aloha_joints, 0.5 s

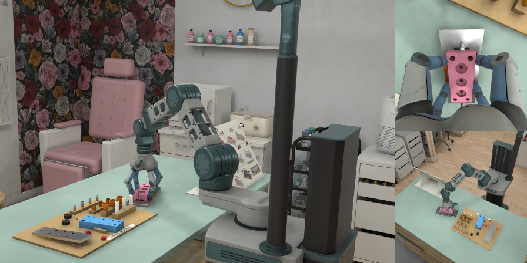R joints 4 18 37 91 -1 52 3, 631 -170 885, 0 1 -100, 92 -40 0, 79, tips 0 -48 157, 50 0 157, 0 50 157, -48 0 157. Torso joints 593. Base. Camera -502 1385 1522, 49 -85 -20, -86 -50 3
[0.069, 0.309, 0.642, 1.585, -0.012, 0.914, 0.044, 0.49, 0.000, -0.048, 0.157, 0.050, 0.000, 0.157, 0.000, 0.050, 0.157, -0.048, 0.000, 0.157, 0.593, 0.000, 0.000, 0.000]

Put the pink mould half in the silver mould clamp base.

[0.068, 0.310, 0.639, 1.592, -0.010, 0.904, 0.041, 0.55, 0.000, -0.054, 0.157, 0.055, 0.000, 0.157, 0.000, 0.055, 0.157, -0.053, 0.000, 0.157, 0.593, 0.000, 0.000, 0.000]
